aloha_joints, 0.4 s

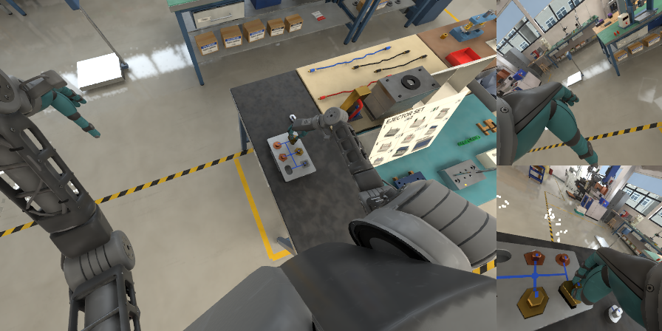R joints -15 26 26 93 66 -72 -64, 391 -463 71, 2 6 -100, 80 60 5, 8, tips 15 35 124, 24 57 125, 6 58 125, -10 43 55. L joints 56 8 -19 92 14 -107 20, 642 154 478, 0 0 -100, -100 0 0, 96, tips 15 12 123, 21 -106 124, 4 -106 125, -13 -107 122. Torso joints 549. Base. Camera 202 -30 835, 25 -18 -95, -59 -81 0
[0.976, 0.134, -0.337, 1.609, 0.240, -1.875, 0.356, 1.00, 0.015, 0.012, 0.123, 0.021, -0.106, 0.124, 0.004, -0.106, 0.125, -0.013, -0.107, 0.122, -0.263, 0.455, 0.454, 1.617, 1.151, -1.248, -1.122, 0.08, 0.015, 0.035, 0.124, 0.024, 0.057, 0.125, 0.006, 0.058, 0.125, -0.010, 0.043, 0.055, 0.549, 0.000, 0.000, 0.000]

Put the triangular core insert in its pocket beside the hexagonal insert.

[0.976, 0.134, -0.337, 1.609, 0.240, -1.875, 0.356, 1.00, 0.015, 0.012, 0.123, 0.021, -0.106, 0.124, 0.004, -0.106, 0.125, -0.013, -0.107, 0.122, -0.268, 0.450, 0.461, 1.622, 1.143, -1.239, -1.107, 0.00, 0.015, 0.043, 0.122, 0.023, 0.055, 0.124, 0.006, 0.053, 0.123, -0.010, 0.043, 0.056, 0.550, 0.000, 0.000, 0.000]
